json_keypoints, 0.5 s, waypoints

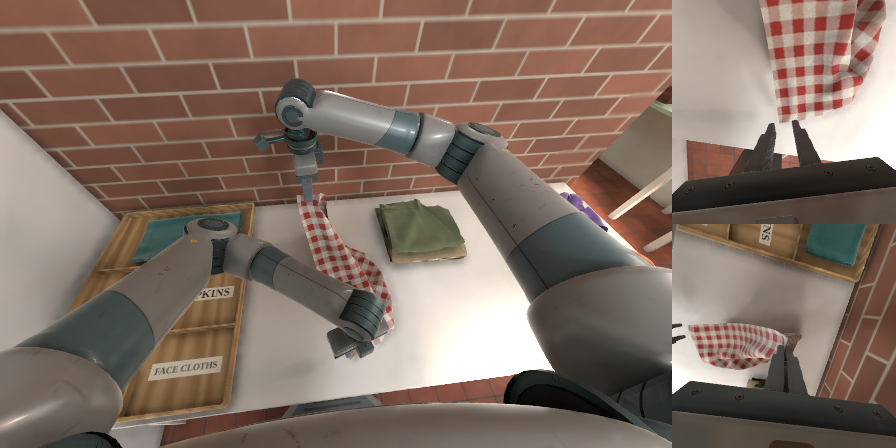R 620 12 1106, 8 0 -100, 99 8 8, 3. L 275 -74 872, 0 0 -100, 30 -95 0, 31. Base. Head -7 51. Camera 132 -9 1576, 63 -7 -78, -11 -99 0
{"right": {"points": [609.5, 11.7, 1225.9, 608.4, 11.3, 1105.4, 630.9, 13.2, 1107.3]}, "left": {"points": [275.9, -73.4, 991.9, 283.1, -97.7, 871.9, 267.7, -49.3, 871.9]}, "base": [0.0, 0.0, 0.000], "head": [-0.114, 0.884]}

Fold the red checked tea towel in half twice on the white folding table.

{"right": {"points": [609.6, 12.0, 1225.9, 608.8, 11.5, 1105.4, 630.7, 13.3, 1107.3]}, "left": {"points": [280.1, -73.6, 932.9, 287.1, -98.9, 812.9, 273.6, -48.0, 812.9]}}
